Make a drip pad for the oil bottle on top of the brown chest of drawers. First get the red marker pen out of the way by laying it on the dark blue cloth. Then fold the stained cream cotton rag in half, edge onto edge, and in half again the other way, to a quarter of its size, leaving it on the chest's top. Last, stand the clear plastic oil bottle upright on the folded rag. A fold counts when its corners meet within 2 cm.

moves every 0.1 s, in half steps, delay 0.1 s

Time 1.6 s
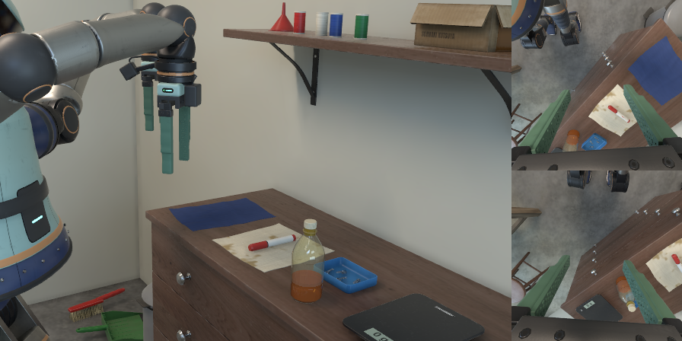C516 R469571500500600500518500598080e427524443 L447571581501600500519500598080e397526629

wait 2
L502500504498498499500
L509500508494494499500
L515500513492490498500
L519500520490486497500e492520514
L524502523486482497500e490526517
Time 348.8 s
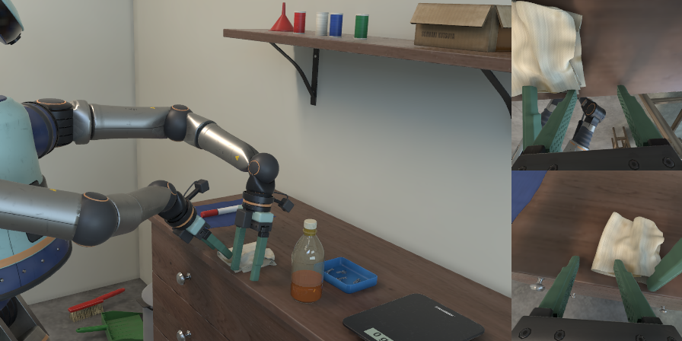C516 R487643573553571546563503422052e437589477 L500645544486598484560495420061e457573602

hold
R499502502e497510501
R498502503e496514500
R498502503e494516499
R496502502
R496502502
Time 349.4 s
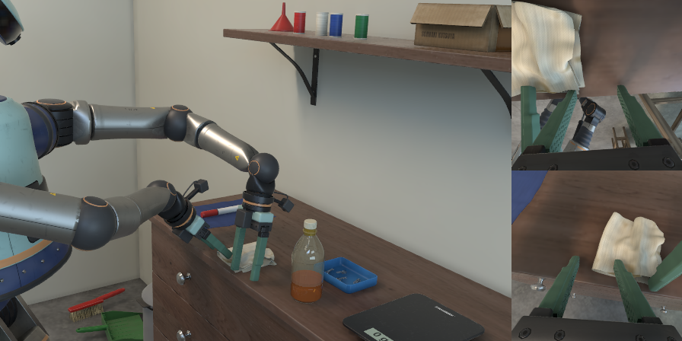C516 R486643573553571546563503422052e436592477 L500645544486598484560495420061e457573602

R495502504e494516503
Re491522500
hold
hold
R499502502
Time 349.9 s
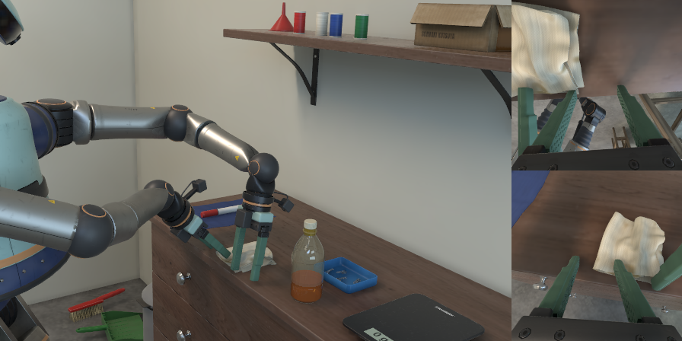C516 R485643574553571546563503422052e435595478 L500645544486598484560495420061e457573602

hold
L500504500
L498494499
L498478499
R500502500 L505464507
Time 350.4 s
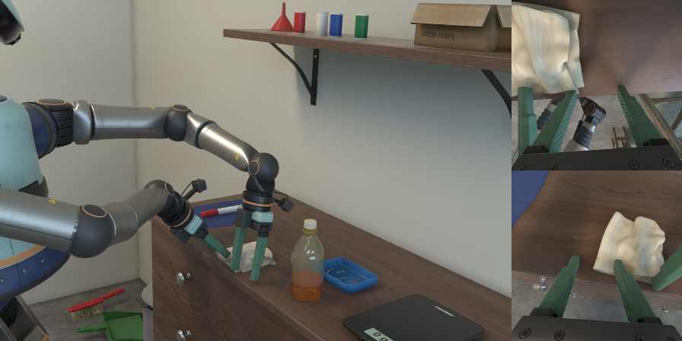C516 R485643574554571546563503422052e435595478 L500644544486598484560495420061e457573603

L513460517
L522470531
L527482538
L528488539498500499500
L522490533
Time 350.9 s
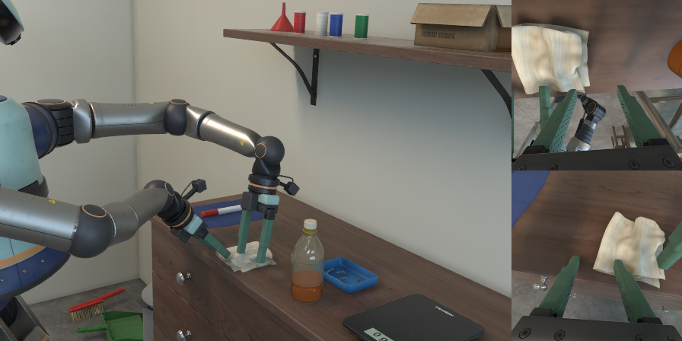C516 R485643574553571546563503422052e435595478 L504636550486598483560495420061e456570604

L513494521
hold
hold
hold
L502500501501514498500
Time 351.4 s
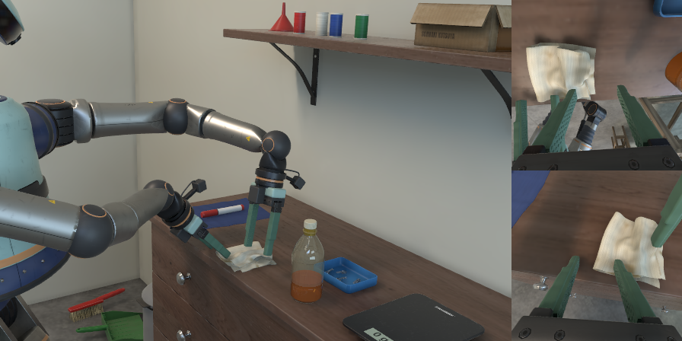C516 R485643574553571546563503422052e435595478 L507635555487598483560494420061e456570605

L502500501500528496500
L502498501499532493500
L499500502499534493500
L501500503501534494500
L501500503501534494500
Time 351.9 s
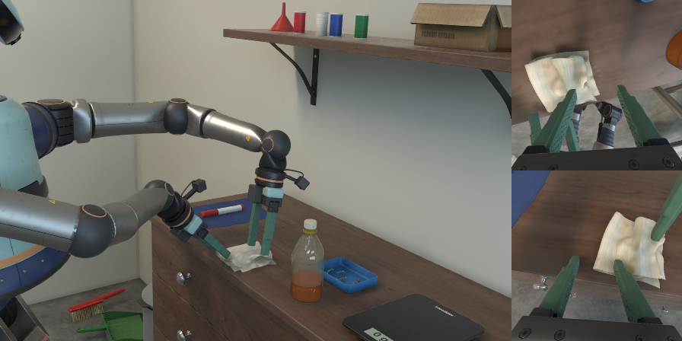C516 R485643574554571546563503422052e435595478 L507634555488598487534492406061e456570604

L501500503499534493500
L501500503499534493500
L501502503501532494500
L500502500501534494500
L502500501499534493500
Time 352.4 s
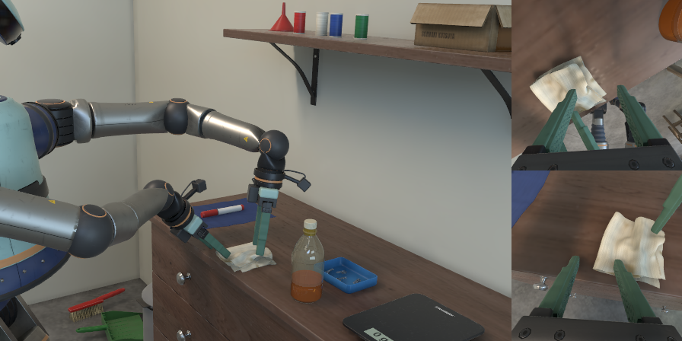C516 R485643574553571546563503422052e435595478 L507635556490599491505492400061e456569604

L502500501499534493500
L501502503499532493500
L502502501499532493500e501494503
L502502501498534495500
L500502500500534496500
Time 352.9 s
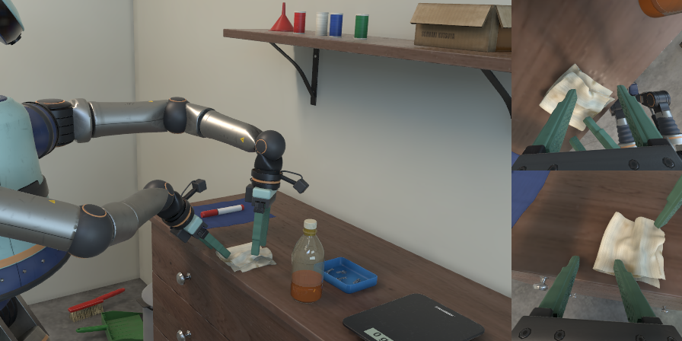C516 R485643574553571546563503422052e435594478 L508635556494600494472492404061e456569605

L500504500501532494500
L500504500499532493500
L502506501499534493500
L502506501499534493500
L502504501498534495500
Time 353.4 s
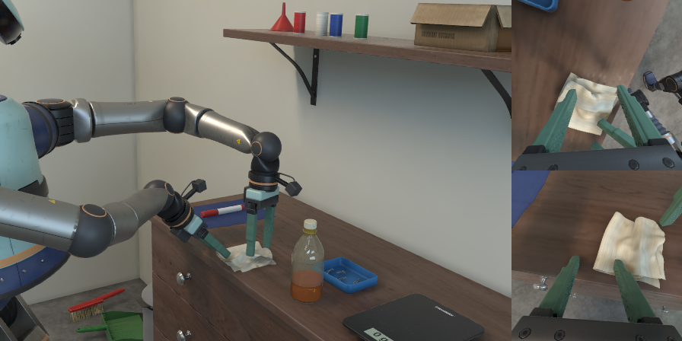C516 R485643574553571546563503422052e435594478 L508636556499600495440495420061e455569606

L502504501498532495500
L503506499499532493500
L501506498499532493500
L501504498501532494500
L502504501500526496500
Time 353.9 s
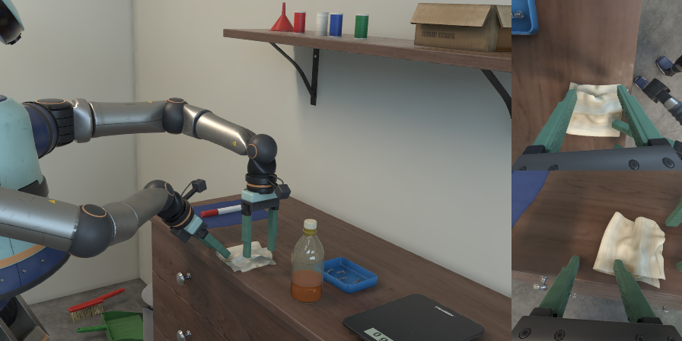C516 R485643574553571546563503422052e435594478 L508637556502600495420499440061e454570607

L500502500499516497500
hold
hold
hold
L505512498500498500506
L510522499
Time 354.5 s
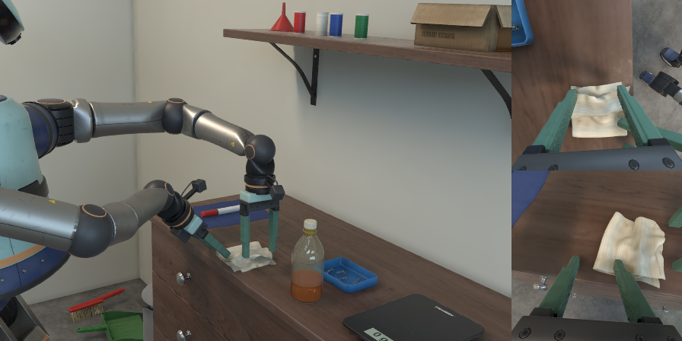C516 R485643574553571546563503422052e435594478 L508637556504600495414500448061e454570608

L507526499
L503524499
L502522501
L502522501
L500514500
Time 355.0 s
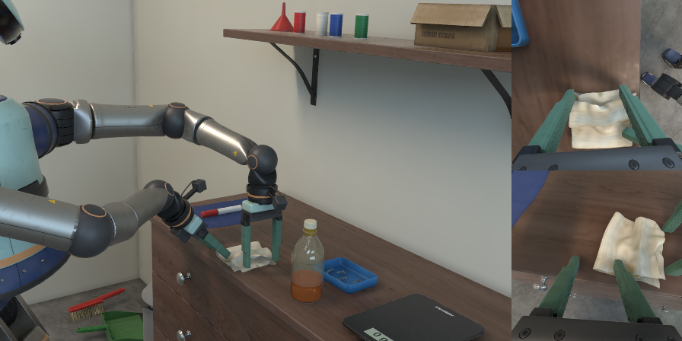C516 R485643574554571546563503422052e435594478 L510643555504600495415500448067e455573606

hold
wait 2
L500502500
L500504500
L500506500501500498500
L500506500
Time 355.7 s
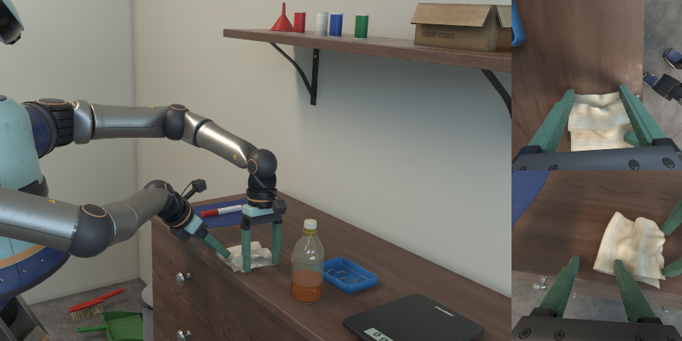C516 R485643574554571546563503422052e435594478 L510645555504600495415501448067e455574606

L499506502
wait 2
L500506500500500500500
hold
L499508502500500500500
hold
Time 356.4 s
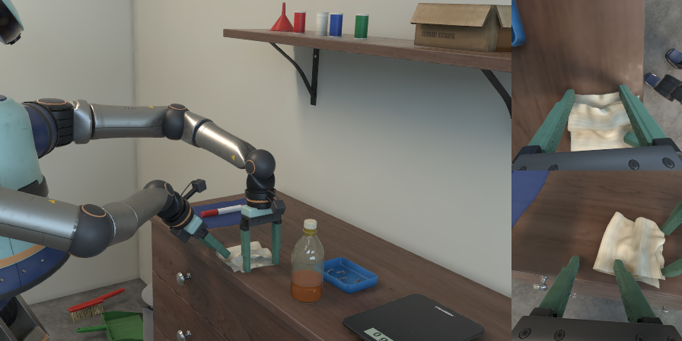C516 R485643574554571546563503422052e435594478 L510645555506600495415502448067e455573607

hold
L499508502502500501509
L498508503
L496508502
L495508504
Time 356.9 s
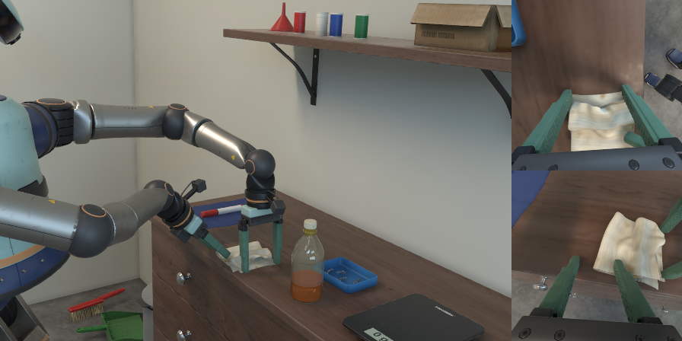C516 R485643574554571546563503422052e435594478 L510645556506600496415503447075e455573607

hold
hold
hold
R496492495500502500496
R491482488503506499500
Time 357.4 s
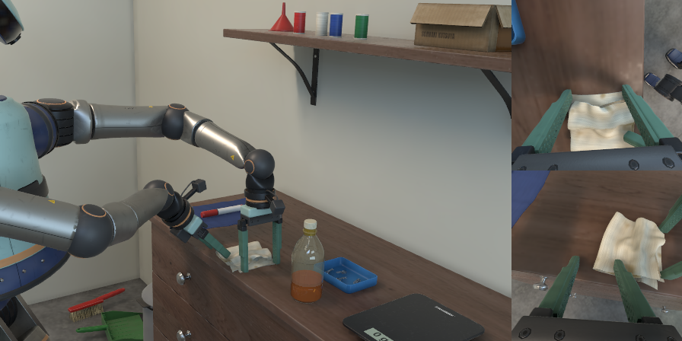C516 R485643573554571545562503422050e435594477 L510645556506600495415502447076e454573607

R490478474503514499500
R490482460500522500500
R501490454501526498500
R514498455501528498500
R517504457501526498500
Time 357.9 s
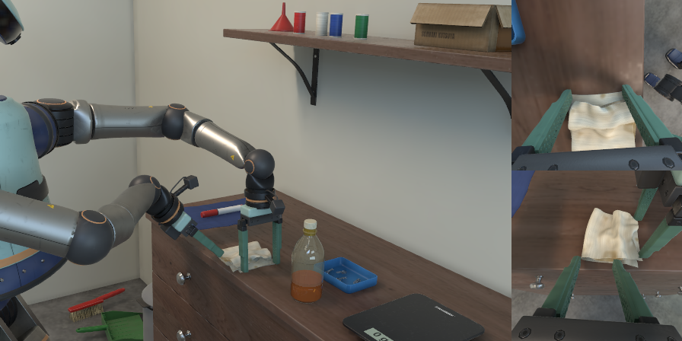C516 R484639563563570535546503411048e436595472 L510645556506600495415502447076e454573607

R516506463501522498500e505494491
R510504478500514500500
hold
hold
R513502501498498499491
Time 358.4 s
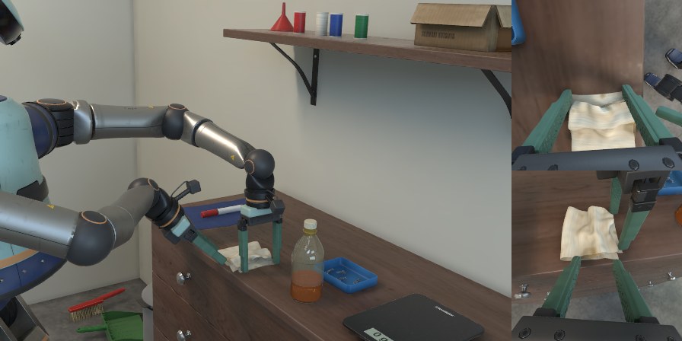C516 R486640558566569528536504407048e437595470 L510645556506600495415502447076e454574607

R525502500498494499500
R528506500498492499500
R524510498498494499500
R516516500
R508520502
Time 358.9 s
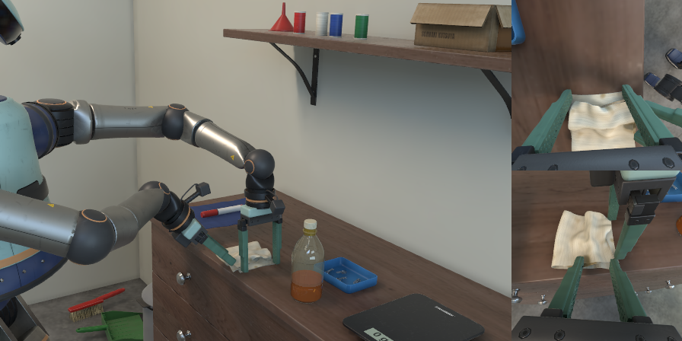C516 R492641558566569530540502408039e437594470 L510645556506600495415502447076e454574607

R503514502
R502506501
hold
hold
R499500502499490502494
R495500504499482502500
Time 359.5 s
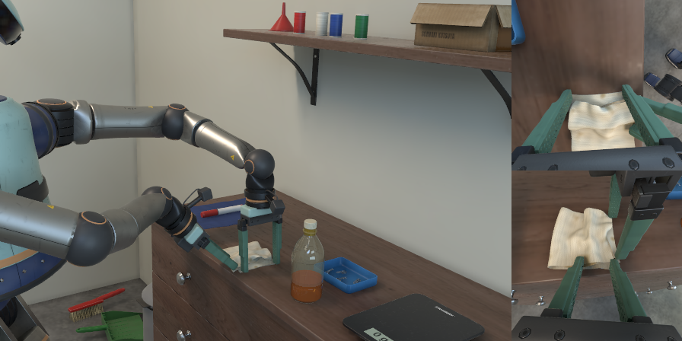C516 R493644558565569531541502409038e437595470 L510645556506600495415502447076e454574607

R499502502500488500500
R499508502
hold
hold
hold
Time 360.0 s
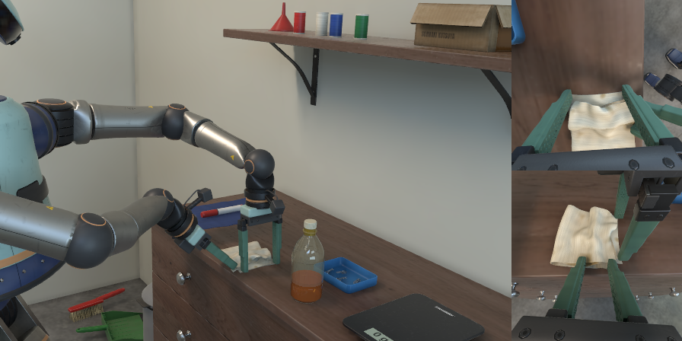C516 R492644559563569535547502412033e437595469 L510645556506600495415502447076e454574607

R500506500501500503500
hold
R500508500502500504500
hold
hold
L497504501503500495500
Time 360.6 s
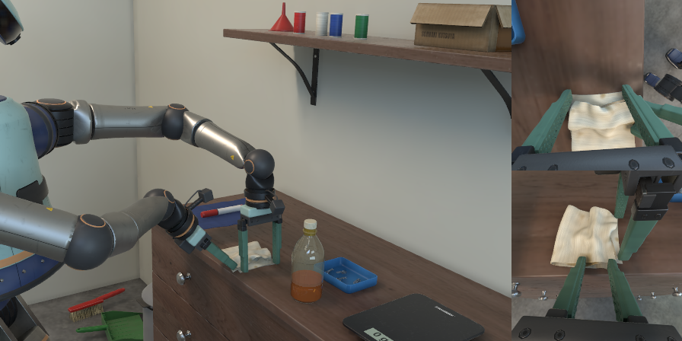C516 R492644559562569537548504412033e437595468 L510645556506600495415502447076e454574607

L497502501505500491500e496490507
L497502501507500492500
L497502501506500494500
R500508500501500503500 L496504500
L495504497
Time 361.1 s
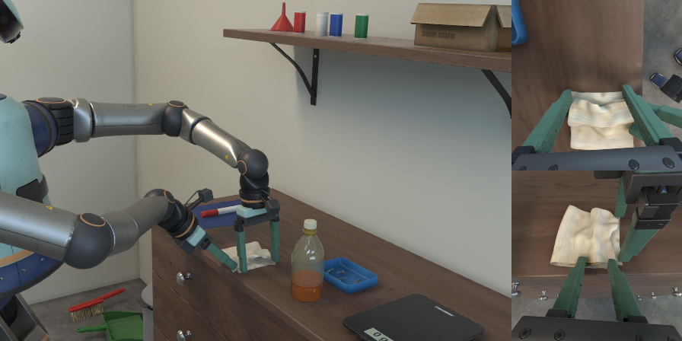C516 R492644559562569537548504412033e437595468 L509645556511599499415509448076e454572608

L495506497
L495506497
L493506496
L493506496
hold
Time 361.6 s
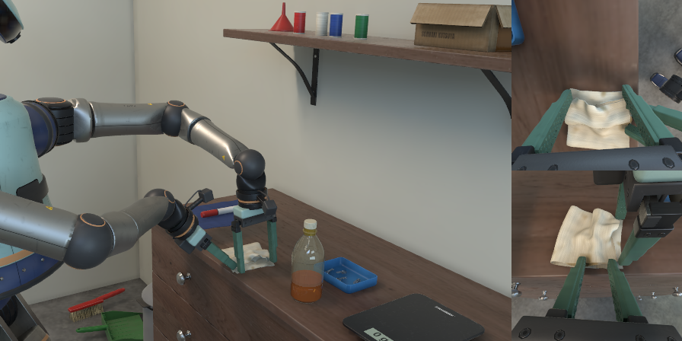C516 R492644559562569537548504412033e437595468 L507644554512599499415509448076e454572608

hold
hold
L503494499
L505482498
L512474495
L515474494
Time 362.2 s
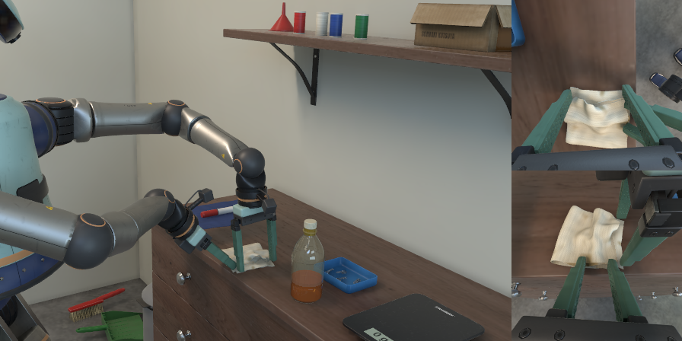C516 R492644559562569537548504412033e437595468 L508642554512599499415510448076e454570608

L512484495
hold
hold
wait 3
L501502503
hold
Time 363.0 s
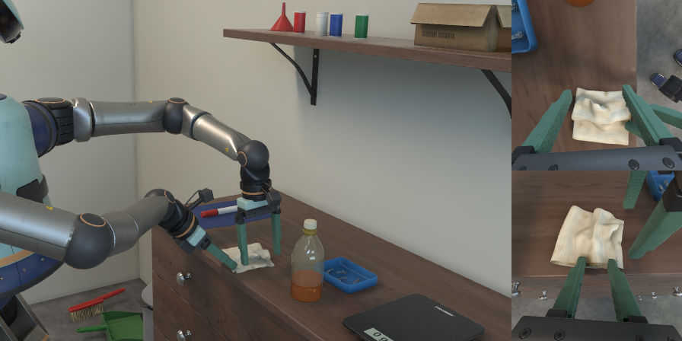C516 R492644559562569537548504412033e437595468 L510639553512599499415510448076e455570607

hold
hold
L507470492498498499485
L514436483495496497500
L518412476492494498500
L519402474492494498500
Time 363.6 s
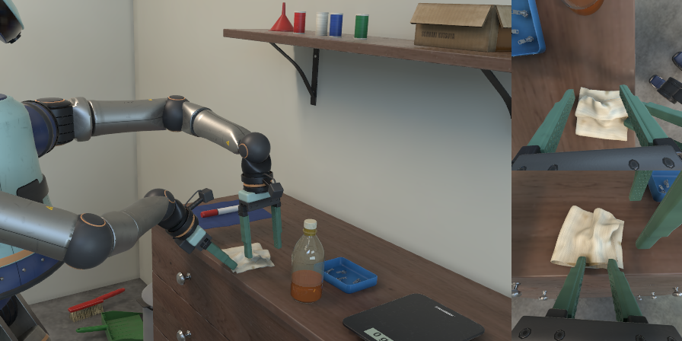C516 R492644559562569537548504412033e437595468 L512630551513599497417509446061e455566606

L521402471492494498500
L527404465490492497500
L534412457489490496500
L540420449487488495500
L549436438482484495500
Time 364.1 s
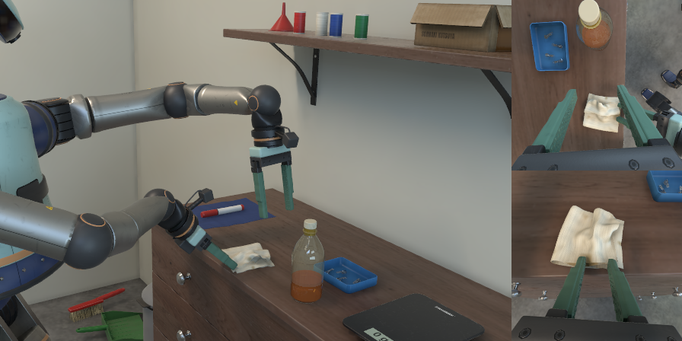C516 R492644559562569537548504412033e437595468 L518606543516598490421507439061e458558599

L553454431479482493500
L549474438482484492500
L537490454487486495500
L522498473491492495500
hold
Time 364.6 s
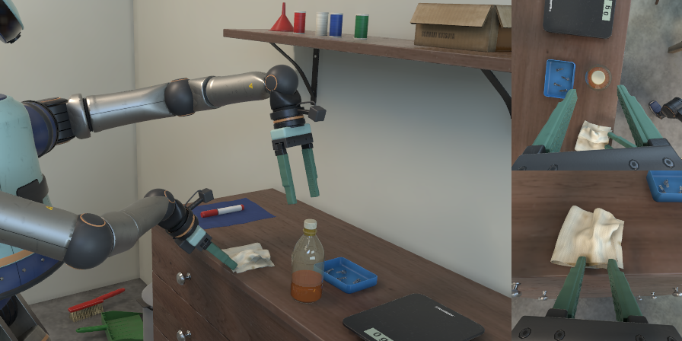C516 R492644559562569537548504412033e437595468 L530594526524594477431500427061e462555584

hold
hold
L504522498
L506544494
L508554491
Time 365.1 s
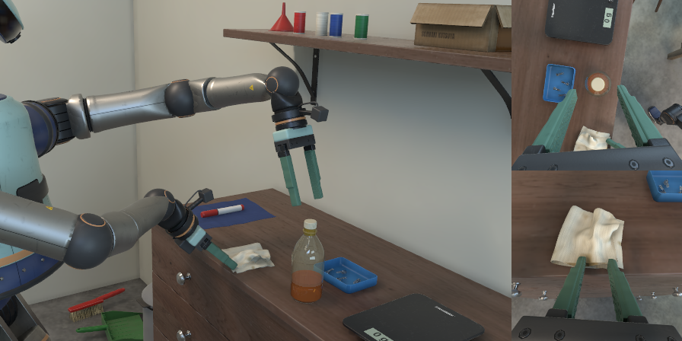C516 R492644559562569537548504412033e437595468 L531597525525594476431500427061e462557585

L509552492
L509542492
L508532493
hold
L502506501
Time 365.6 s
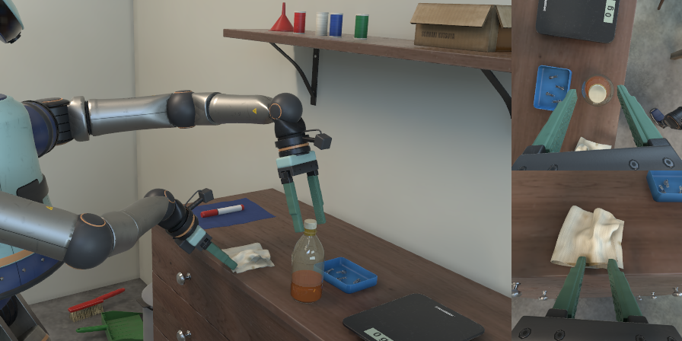C516 R492644559562569537548504412033e437595468 L533609523525594476431500427061e463562583

hold
hold
L500500500500500500460
L500500500500500500460
L502500501500500500460
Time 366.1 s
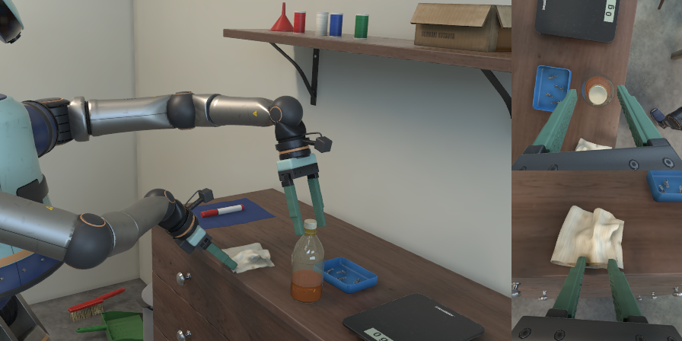C516 R492644559562569537548504412033e437595468 L533609523525594476431500427056e463562583

L502500501500500500463
hold
hold
hold
hold
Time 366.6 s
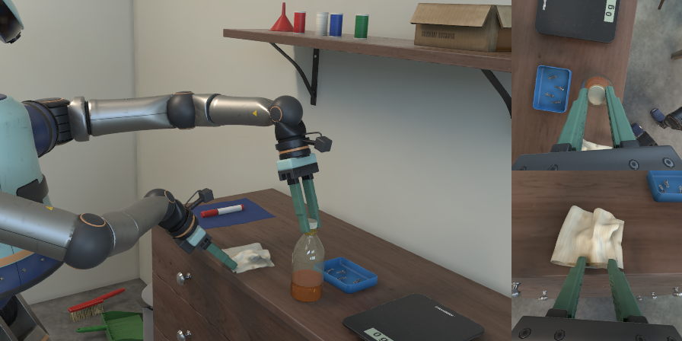C516 R492644559562569537548504412033e437595468 L533609523525594476431500427025e463562583

L500496500
L500474500
L499448502e497466494
L488436516e494462510
L479438534
